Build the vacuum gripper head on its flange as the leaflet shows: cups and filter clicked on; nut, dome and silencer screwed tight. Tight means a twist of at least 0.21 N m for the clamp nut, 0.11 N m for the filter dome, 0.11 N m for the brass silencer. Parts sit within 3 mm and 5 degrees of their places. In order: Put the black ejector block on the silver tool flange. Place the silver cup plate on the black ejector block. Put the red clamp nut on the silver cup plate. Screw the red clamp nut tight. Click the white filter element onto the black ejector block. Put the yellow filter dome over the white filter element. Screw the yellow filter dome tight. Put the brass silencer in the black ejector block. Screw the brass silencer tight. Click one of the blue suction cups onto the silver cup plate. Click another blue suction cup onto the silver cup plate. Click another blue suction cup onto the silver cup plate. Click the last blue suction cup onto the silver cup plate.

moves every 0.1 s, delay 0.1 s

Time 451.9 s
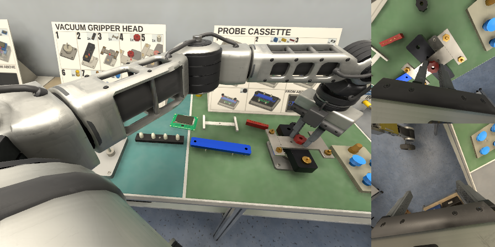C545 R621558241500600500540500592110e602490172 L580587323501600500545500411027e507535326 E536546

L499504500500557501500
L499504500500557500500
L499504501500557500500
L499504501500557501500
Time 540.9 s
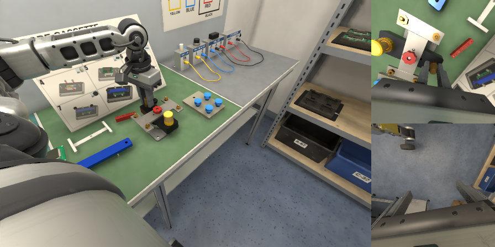C545 R621556241500600500540500592110e601489172 L470588364500600500416500555020e409536326 E536546

L500499500500482500513
L500500499500466500500
L500501499500452500500
L500501500499445500500
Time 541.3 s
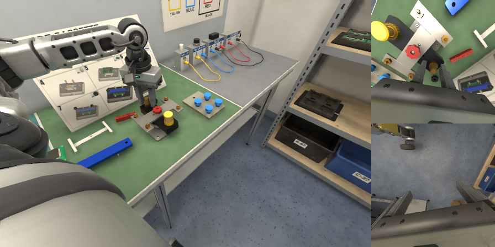C545 R621556241500600500540500592110e601489172 L470587364500600500402500521033e409536326 E536546

L500501500499444500500
L500501500500444500500
L500500500500444500500
L500500500500443500500
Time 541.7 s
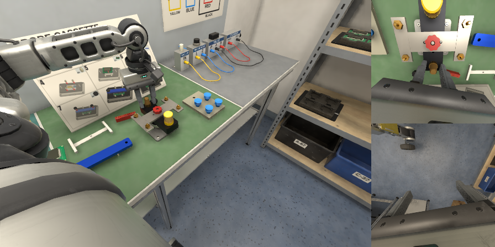C545 R621557241500600500540500592110e601489172 L470587364500600500419500442033e409536326 E536546

L500500500500443500500
L500500500500444500500
L500500500500444500500
L500500500500444500500e499496500
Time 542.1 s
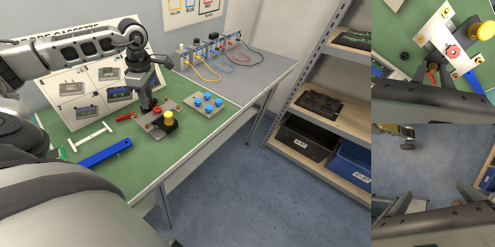C545 R621557241500600500540500592110e601489172 L470587364500600500489500401033e409537326 E536546

L500500500500444500500
L500499500500444500500
L500500499500444500500
L500500500500444500500
